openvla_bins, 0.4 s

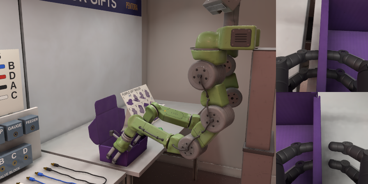R -28 299 1609, -46 78 43, 43 -22 87, 22, tips 19 -19 131, 18 19 130, -18 19 131, -18 -18 131. L -131 349 1389, -48 79 37, 41 -17 90, 5, tips 19 11 129, 18 -10 129, -18 -10 129, -18 11 128. Base. Camera 635, 0 -98 -20

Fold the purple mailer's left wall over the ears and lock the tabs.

129 141 132 128 128 128 44 128 128 128 128 128 128 128 128 128 128 128 128 128 128 128 128 128 128 0 128 128 128 128 128 128 128 128 128 128 128 128 128 128 128
